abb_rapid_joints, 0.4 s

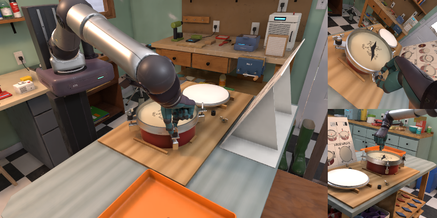R joints 9 66 12 39 22 91 -117, 663 43 110, 0 0 -100, -36 93 0, 7, tips 18 31 124, 19 61 127, 7 44 65, -10 41 57, -22 41 52. Torso joints 754. Base. Camera 1024 -319 469, -64 58 -50, 69 72 -5
MoveAbsJ [9.2,66.5,12.3,39.3,22.3,90.7,-116.8], vmax, fine, tool0;
g_MoveTo 6.6;
Set_thumb [17.8,30.6,123.6];
Set_index [19.0,60.8,126.6];
Set_middle [6.5,43.7,64.7];
Set_ring [-9.6,41.3,57.1];
Set_little [-22.0,40.6,52.2];
Set_torso [754.4];
Set_base [0.0,0.0,0.0];

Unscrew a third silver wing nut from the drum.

MoveAbsJ [12.3,57.6,9.7,55.8,29.6,74.0,-107.2], vmax, fine, tool0;
g_MoveTo 24.5;
Set_thumb [16.3,17.8,124.0];
Set_index [16.5,79.0,124.2];
Set_middle [6.5,43.6,71.6];
Set_ring [-9.5,40.2,63.2];
Set_little [-21.0,38.6,55.2];
Set_torso [755.3];
Set_base [0.0,0.1,0.0];
